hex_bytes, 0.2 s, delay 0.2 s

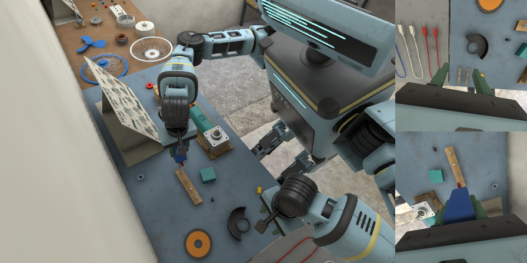R -45 672 412, 0 100 0, -91 0 -42, 42. L 231 695 190, 0 100 0, -40 0 92, 56. Base. Camera 861, 2 81 59, 100 -3 0

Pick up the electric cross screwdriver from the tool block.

8007FE818800800800B5E8008008008008008007DD800800800
